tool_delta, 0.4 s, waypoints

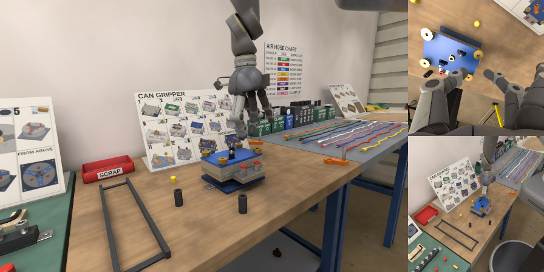R 122 109 535, 2 100 0, 61 -2 79, 34, tips 0 -30 175, 30 125 157, 0 27 178, -30 124 157. Base. Camera 241, -1 22 98, 100 6 0

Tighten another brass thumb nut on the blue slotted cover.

R520506505496495585501t500499500i500500501m500501500r500500500 B500500500
